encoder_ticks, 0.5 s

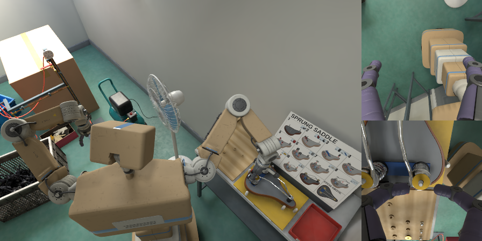R joints 129 32 85 127 57 15 -18, 65 -574 133, 0 0 -100, -54 84 0, 34, tips 0 -26 130, 0 25 131. L joints 134 34 -105 117 -84 36 -100, 331 238 264, 0 0 -100, 0 -100 0, 126, tips 0 75 146, 0 -74 147. Torso joints 496. Base. Camera -374 -193 1203, 63 -3 -77, -13 -99 -7
3518,2414,3012,3497,2702,2219,1838,34,0,-26,130,0,25,131,3573,2433,858,3374,1096,2456,911,126,0,75,146,0,-74,147,496,0,0,2048

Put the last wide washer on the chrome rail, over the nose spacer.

3454,2214,3145,3540,2708,2205,1940,38,0,-28,130,0,27,131,3573,2433,858,3374,1096,2455,911,126,0,75,146,0,-74,147,496,0,0,2048
